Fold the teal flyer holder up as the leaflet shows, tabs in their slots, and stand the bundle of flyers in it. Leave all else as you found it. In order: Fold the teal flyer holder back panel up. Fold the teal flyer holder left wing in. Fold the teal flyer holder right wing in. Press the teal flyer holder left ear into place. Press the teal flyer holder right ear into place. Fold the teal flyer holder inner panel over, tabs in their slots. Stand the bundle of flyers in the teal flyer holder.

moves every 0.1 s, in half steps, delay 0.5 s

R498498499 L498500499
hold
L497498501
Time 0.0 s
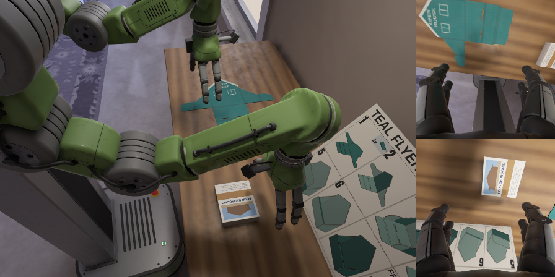C550 R538629316498600496474503597126t518426647i518574647m482574647r482426647e467595311 L498612395500600503528503404126t518574647i518426647m482426647r482574647e427578403

L497498501
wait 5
R496498505 L499500504t500499500i500501500m500501500r500499500
R492498523503502497500t500505500i500495500m500495500r500505500 L501508515t500494500i500506500m500506500r500494500
R487500544508504494500e484510505 L503516528498502499500t500488500i500512500m500512500r500488500
R484500562511504493500t500504500i500496500m500496500r500504500 L506520540496502499500t500489500i500512500m500512500r500488500
R482500572511504491500t500503500i500496500m500496500r500504500e475512506 L509522549496502499500t500491500i500511500m500511500r500489500
R481502576514504490500t500503500i500496500m500496500r500504500 L511524554496502499500t500494500i500511500m500511500r500489500
R481504582516506490500t500503500i500496500m500496500r500504500 L510528558496502499500t500495500i500511500m500511500r500489500
R482506587518506489500t500503500i500496500m500496500r500504500e477526505 L511530561497502497500t500495500i500511500m500511500r500489500e507510511
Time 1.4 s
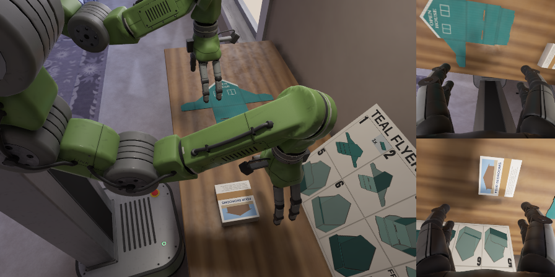C550 R537629321500600499476501597123t518430647i518569647m482569647r482431647e465596312 L499613398500600502527502404119t518567647i518433647m482433647r482567647e427579403

R481508590519506487500t500503500i500496500m500496500r500504500 L513532563497502497500t500493500i500511497m500511497r500489497
R479510594519506487500t500503500r500504500e485516501 L512534565497502497500t500492500i500511493m500511493r500489493e512504515
R481510597519506487500t500503500i500496500m500496500r500504500 L513534568497502497500t500491500i500512487m500512487r500488487
R481512595519506487500t500503500r500504500 L513536570497504497500t500491497i500512487m500512487r500488487
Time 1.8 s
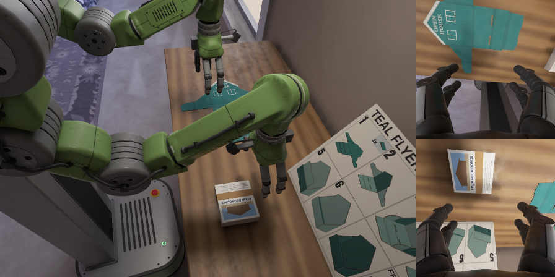C550 R533630338508599508479493598114t518434647i518565647m482565647r482435647e460601313 L502619410500600499526499403094t518557647i518447647m482447647r482553647e429583405

R483512596521506486500t500503500i500496500m500496500r500504500 L512536571497504497500t500491494i500511491m500511491r500489491
R484514594521506486500t500503500i500496500m500496500r500504500 L513536570496502499500t500491490i500509496m500509496r500491496
R482518591519506487500t500503500r500504500 L513534570496502499500t500490487i500502499m500502499r500498499
R485522590519506487500t500503500i500496500m500496500r500504500 L513532568497502497500t500490489i500503499m500503499r500497499
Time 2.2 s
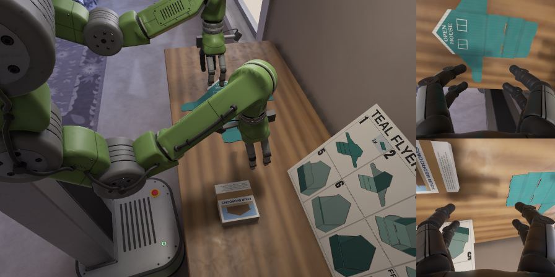C550 R530632359517596520483483597106t518438647i518560647m482560647r482440647e455605314 L505627424501600495524495403070t518548647i518462640m482462640r482538640e432584408

R486526586519506487500t500503500i500496500m500496500r500504500 L512532565497502497500t500492494
R488532580516506489500t500504500i500496500m500496500r500504500 L511530561497502497500t500493499
R488538574516504490500t500504500i500496500m500496500r500504500 L512528559499502497500t500503504i500505498m500505498r500495498
R491538566516504490500t500504500i500496500m500496500r500504500 L512524552499502497500t500497501i500514494m500514494r500486494
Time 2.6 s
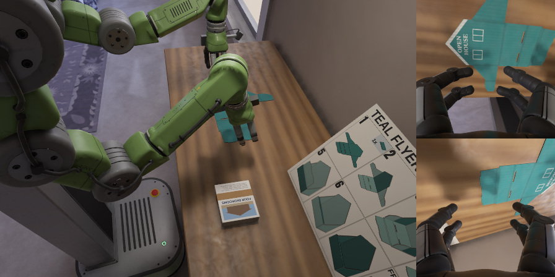C550 R526635380527591532486471595098t518442647i518556647m482556647r482445647e451608315 L508635440502600491522491403046t518535637i518473631m482473631r482527631e438586414

R493538559514504490500t500503500i500496500m500496500r500504500 L510522546499502497500t500497499i500500501m500500501r500500501
R494536551511504491500t500503500i500496500m500496500r500504500 L508520540499502497500t500496497i500496502m500496502r500504502
R494530542509502492500t500503500i500496500m500496500r500504500 L506518534
R497518522t500504500i500496500m500496500r500504500 L503510518
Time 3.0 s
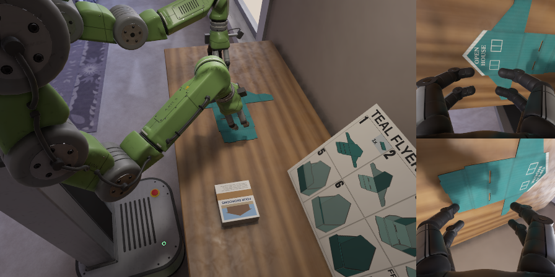C550 R524642399536584541487461591089t518447647i518552647m482552647r482449647e450610316 L511643454503599488520488403036t518527632i518475630m482475630r482525630e444587422

Rt500504500i500496500m500496500r500504500
Rt500504500i500496500m500496500r500505500
Rt500503500i500495500m500495500r500505500 L499496497500500500500
R499498497t500503500i500495500m500495500r500505500
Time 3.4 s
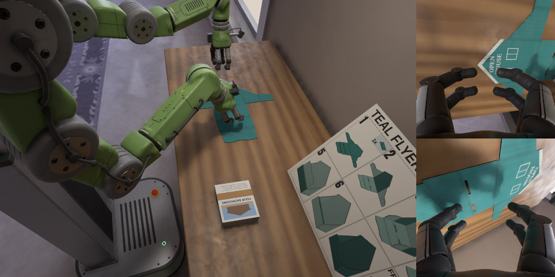C550 R523650411542578546487455588080t518450647i518547647m482547647r482454647e451611318 L513648464503599486519485403032t518524631i518477630m482477630r482523630e448586428

Rt500504500i500495500m500495500r500505500
Rt500504500i500495500m500495500r500505500
Rt500505500i500495500m500495500r500505500
Rt500505500i500495500m500495500r500505500
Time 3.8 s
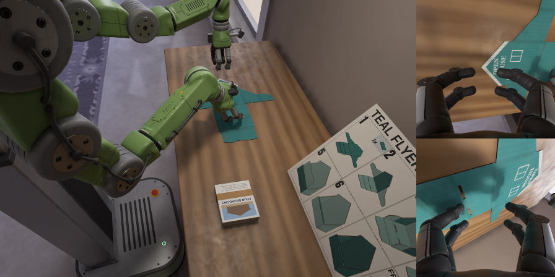C550 R523651412542578547487454588071t518455647i518542647m482542647r482459647e451611318 L514648464504599486519485403033t518525630i518476630m482476630r482524630e449586428

R499498496t500505500i500495500m500495500r500505500 L497496495
Rt500505500i500495500m500495500r500506500
Rt500505500i500494500m500494500r500506500
Rt500505500i500494500m500494500r500506500
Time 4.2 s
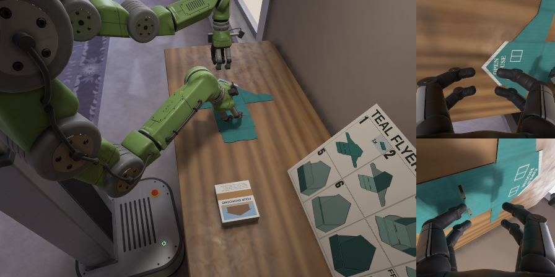C550 R523651412542578547487454588061t518460647i518537647m482537647r482465647e451611318 L514648465503599486519485403033t518525630i518476630m482476630r482524630e449586428

Rt500506500i500494500m500494500r500506500
Rt500506500i500494500m500494500r500506500
Rt500506500i500494500m500494500r500506500
Rt500506500i500494500m500494500r500506500
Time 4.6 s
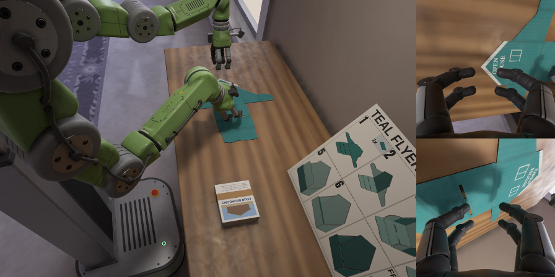C550 R523651411542578547487454588048t518466647i518531647m482531647r482471647e451611318 L513648464504599486519485403033t518525630i518476630m482476630r482524630e449586428

Rt500506500i500494500m500494500r500506500
Rt500506500i500494500m500494500r500506500
Rt500506500i500494500m500494500r500506500
Rt500506500i500494500m500494500r500506500
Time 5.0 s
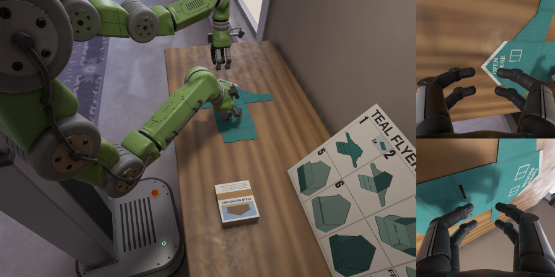C550 R523651411542578547487454588034t518474647i518524647m482524647r482478647e451611318 L513648464504599486519485403033t518525630i518476630m482476630r482524630e449586428

Rt500506500i500494500m500494500r500506500
Rt500506500i500494500m500494500
Rt500506500
Rt500505498i500493497m500493497r500507497 L499500497t500504500i500496500m500496500r500504500
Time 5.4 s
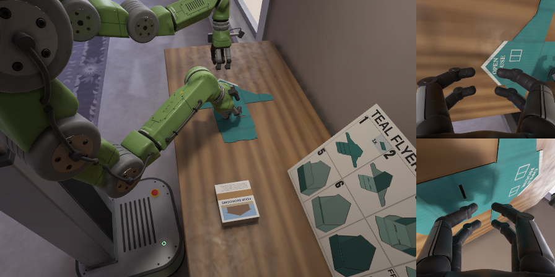C550 R523651411542578547487454588020t518481647i518517647m482517647r482485647e451611318 L513648464503599486519485403033t518525630i518476630m482476630r482524630e449586428

R501500498t500503500i500496500m500496500r500504500 L497504495502492501500t500505500i500495500m500495500r500505500
R501502496t500505500i500495500m500495500r500504500 L495510490502482501500
R501504496 L494514487504478501500
R501504496t500501499i500498499m500497499r500503499 L494516487504474501500
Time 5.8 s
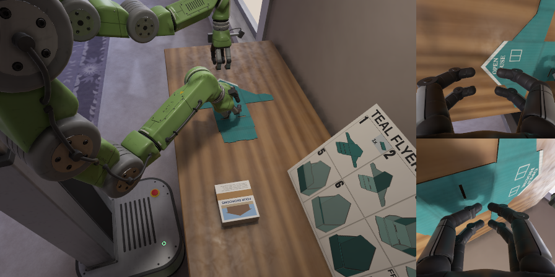C550 R523651411542578547487454588005t518489647i518510647m482510647r482490647e451611318 L513648464504599486519485403033t518525630i518476630m482476630r482524630e449586428

R503504497t500506497i500490496m500490496r500511496 L494518485504470501500
R504506495t500511495i500484492m500484492r500517492 L495518484504470501500
R504506495t500513494i500482491m500481490r500519490 L493520483505468504500
R504506495 L492522485505468504500
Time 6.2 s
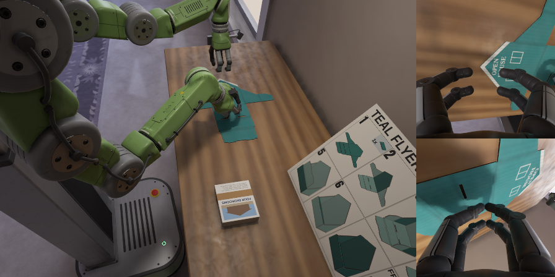C550 R523651411542578547487454588000t518493647i518506647m482507647r482493647e451611318 L513650463504599488529487405043t518529630i518471630m482471630r482529630e447588426

R504506495m500482491 L492520485504468501500
R503506497r500518491 L494518485504468501500
R503506497 L494518487504472501500
R501506496 L494516487504474501500
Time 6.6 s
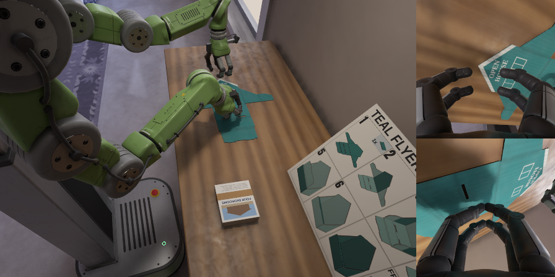C550 R524653411542578547487454588000t518494646i518505647m482506647r482495647e451611318 L511654460505600492551491415043t518530630i518471630m482471630r482529630e444592423

R501504496 L496512488504478501500
R501502496 L497510491504484501500
L497504495502492501500
hold
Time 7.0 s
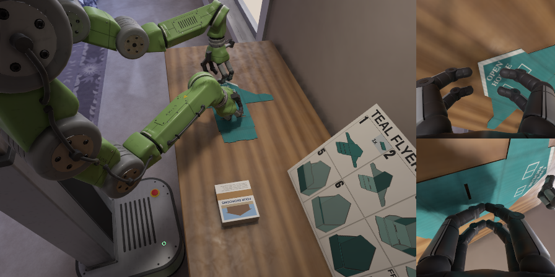C550 R525654410542578547487454588000t518494646i518505646m482506647r482495647e451611318 L510659457504600496570494429043t518530630i518471630m482471630r482529630e441595420

hold
hold
R500504500
R500512500
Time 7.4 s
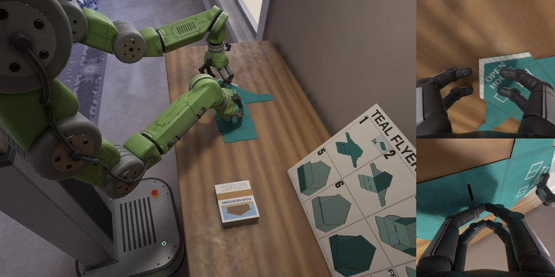C550 R526655410542578547487454588000t518494646i518505646m482506647r482495647e451611318 L509661456504600498578496438043t518530630i518471630m482471630r482529630e440597418

R499514497
R497516497500502500500t500511495
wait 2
Rt501509496
hold
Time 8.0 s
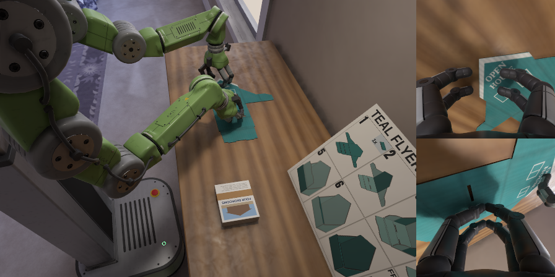C550 R526656410542577547487454588000t518495646i518505647m482506647r482495647e451611318 L509661456504600498578496438043t518530630i518471630m482471630r482529630e440597418

hold
hold
hold
hold
hold
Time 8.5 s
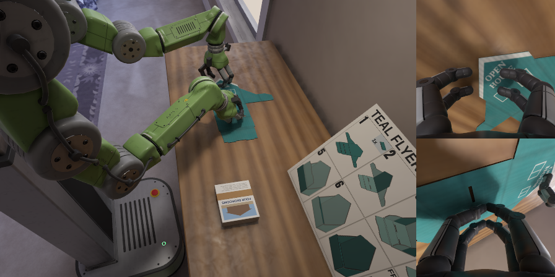C550 R526657410543577547487454588000t518496645i518507647m482506647r482495647e451612318 L509661456504600498578496438043t518530630i518471630m482471630r482529630e440597418

L500502500
L500504500
L498506499
L498508499
L498508499
L500504500
L500502500
hold
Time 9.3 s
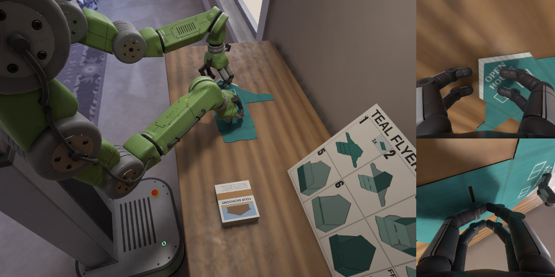C550 R526657410543577547487454588000t518496645i518507647m482506647r482495647e451612318 L509662456504600498578496438043t518530630i518471630m482471630r482529630e440597418

hold
Li500500501m500500501
hold
hold
hold
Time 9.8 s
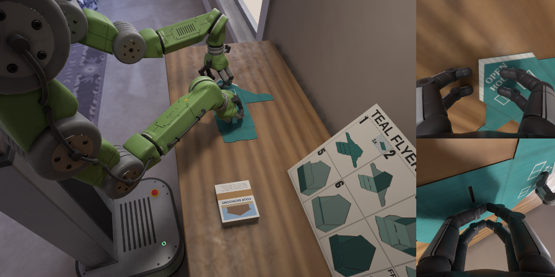C550 R526657410543577547487454588000t518496645i518507647m482506647r482495647e451612318 L509663456504600499578496438043t518530630i518471630m482471630r482529630e440597418

L503502499
L506502496
L506502494m500500501
L506502494
L506502494
L506502494
L504502495
L503502497
L503502497
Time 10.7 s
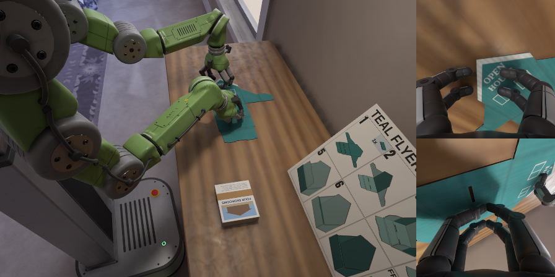C550 R526657410543577547487454588000t518496645i518507647m482506647r482495647e451612318 L510663455504600499578496438043t518530630i518471631m482471630r482529630e441597418

L503504497
L501504496
L501502496
hold
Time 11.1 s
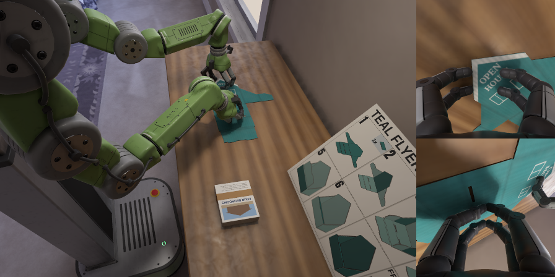C550 R526657410543577547487454588000t518496645i518507647m482506647r482495647e451612318 L511663454504600499578496438043t518530630i518471631m482471631r482529630e441597418

Lm500502500
Li500502499
hold
Lm500503500
Li500503499
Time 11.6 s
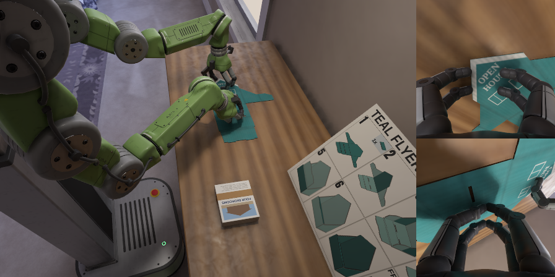C550 R526657410543577547487454588000t518496645i518506647m482506647r482495647e451612318 L512663454504600499578496438044t518530630i518470630m482470631r482529630e442597418

L501502496
L504502495i500503500
hold
Lm500504499
hold
L502502494m500505499
hold
Li500504499
hold
Lm500506498
Li500505499
hold
L502500494
L502498494502498501500m500506499
L502496494504498501500
L502494494506500502500
L503490492508500501500
L503488492508500501500m500507498
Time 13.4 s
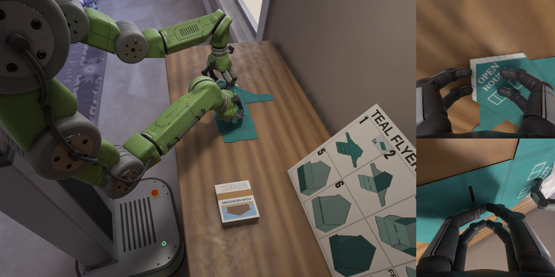C550 R526657410543577547487454588000t517496645i518506647m482506647r482495647e451612318 L512663454504600499578496438044t518530630i518470631m482470631r482529630e442597418

L502488494508500501500i500504499
L502488494510500501500i500501500
L502486494512500502500i500497500
L502484494514498503500
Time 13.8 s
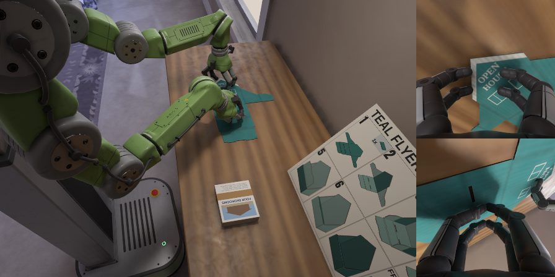C550 R526657410543577547487454588000t517496645i518506647m482506647r482495647e451612318 L512662453503600503578500438043t518530630i518471631m482470631r482529630e441597417

L502488494
L501494496504500501500
hold
Lm500507497
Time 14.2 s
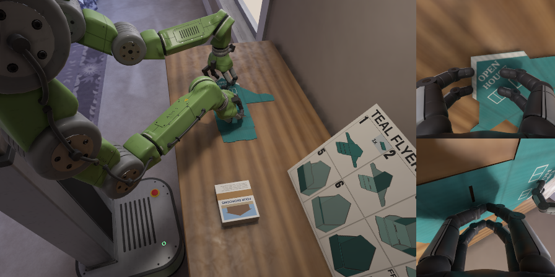C550 R526657410543577547487454588000t517496645i518506647m482506647r482495647e451612318 L512660453502599510578505438039t518530630i518474630m482470631r482529630e440597415

hold
L501494496
L502490494501500496500
L501486492504500493500
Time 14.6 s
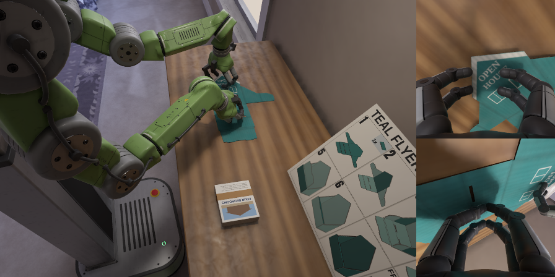C550 R526657410543577547487454588000t517496645i518506647m482506647r482495647e451612318 L513658453501599516578509438042t518529630i518471630m482471631r482529630e440597414

L501482490505500491500
L503480491508502490500m500502499
L501478490508504490500m500496501
L500476487508504490500m500495502
L500476487510504489500
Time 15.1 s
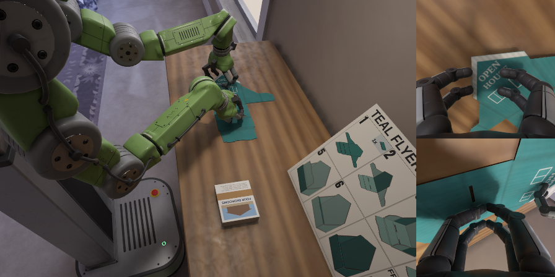C550 R526657410543577547487454588000t517496645i518506647m482506647r482495647e451612318 L513656452502599517578509438043t518530630i518471630m482471631r482529630e439597413

L501476485510506489500m500497501
L501474484510508489500
L501474484511508487500
L500474481509508486500
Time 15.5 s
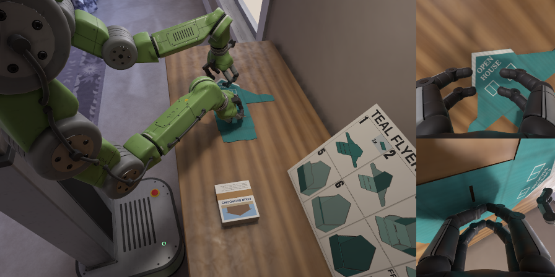C550 R526657410543577547487454588000t517497645i518507647m482506647r482495647e451612318 L513652450510597522577506437043t518529630i518471630m482474629r482529630e434598410

L501476479508508488500
L501476479509510491500
L501478477509510491500
R497514497 L502480475509510491500
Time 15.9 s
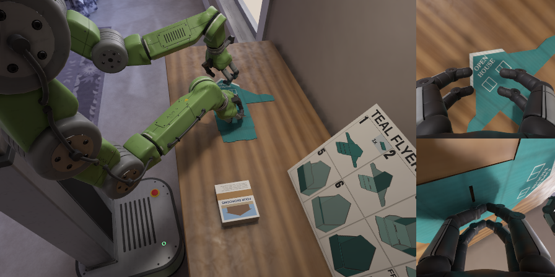C550 R526657410543577547487454588000t517497645i518507647m482506647r482495647e451612318 L514646447520594529574504433043t518530630i518471630m482471630r482529630e427599407

L502482475509510491500
L502482475509512491500
L500484475509512491500
L502484475509512492500
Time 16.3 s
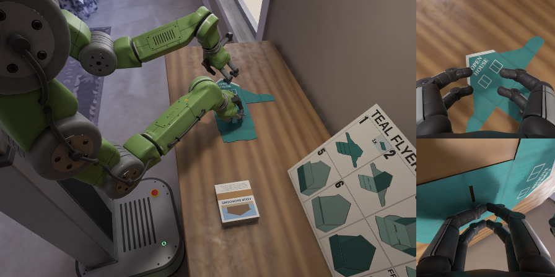C550 R526657410543577547487454588000t517497645i518507647m482506647r482495647e451612318 L514640443530589533570503429043t518530630i518471630m482471630r482529630e421599405

L502488475508512494500
L503490478506510494500
L502492482506510496500
L502492482506508496500
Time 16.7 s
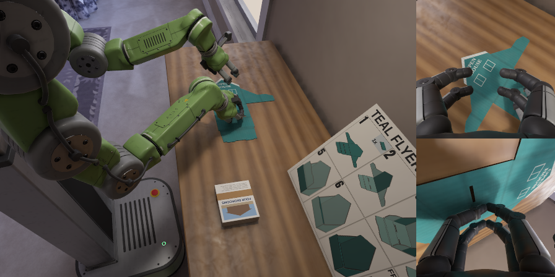C550 R526657410543577547487453588000t517497645i518507647m482506647r482495647e451612318 L515636437539584537564504423043t518530630i518471630m482471630r482529630e415600404

L501496485503506497500
L501498490503506499500
L502498494
hold
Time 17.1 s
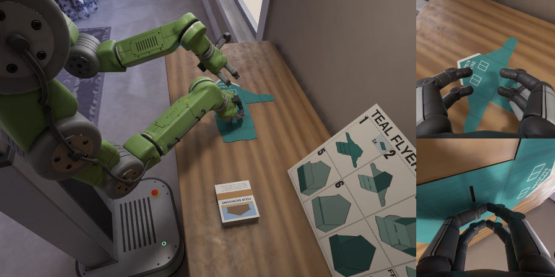C550 R526657410543577547487453588000t517497645i518507647m482506647r482495647e451612318 L516633432546580538558505419043t518530630i518471630m482471630r482529630e411600404

hold
L499500508497498501500
L501500515494496504500
L503500522492494506500
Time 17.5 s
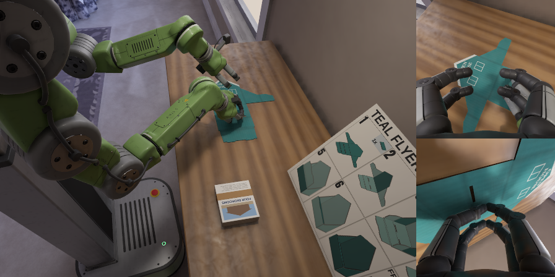C550 R526657410543577547487453588000t517497645i518507647m482506647r482495647e451612318 L516632429550578538554507416043t518530630i518471630m482471630r482529630e410600404

L503502528489492509500
L503506535486492510500
L502510539485490512500
R496512499 L499514540483488513500
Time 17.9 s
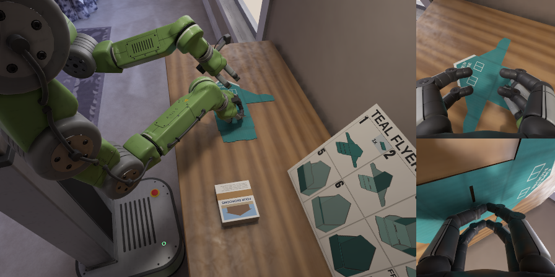C550 R526657410543577547487453588000t517497645i518507647m482506647r482495647e451612318 L516632430549579538554506416043t518530630i518471630m482471630r482529630e411600404

L499520540482488515500
R496514499 L498526539482488515500
L498528539482486517500
L496532537482486517500
